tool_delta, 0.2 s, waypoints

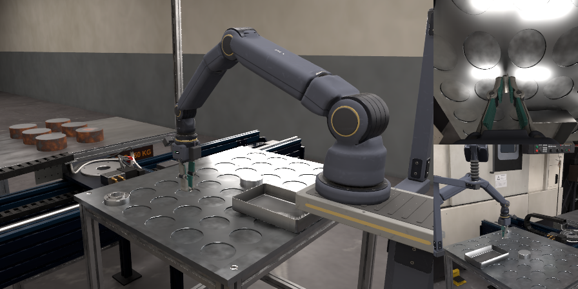R -91 405 1078, 0 100 0, 69 0 72, 11. Camera 456, 0 25 97, 100 1 0

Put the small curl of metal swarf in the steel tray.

R488506485500500503489
